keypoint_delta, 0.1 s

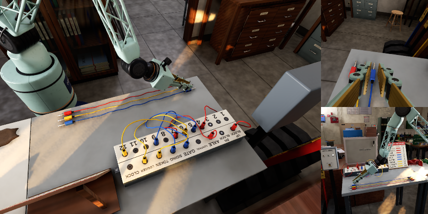R 169 645 660, 75 58 30, 37 0 -93, 19. Base. Camera 700, 4 79 62, 100 -5 0

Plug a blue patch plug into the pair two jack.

R505507502495510496494510495
